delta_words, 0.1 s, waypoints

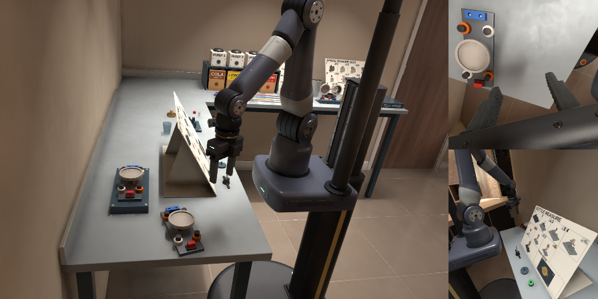R 45 493 862, 0 100 -1, 66 1 75, 63. Base. Camera 676, 5 43 90, 99 -11 0

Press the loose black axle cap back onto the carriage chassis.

R right 10 up 11 away 16 cw 2 open 3 B501500500
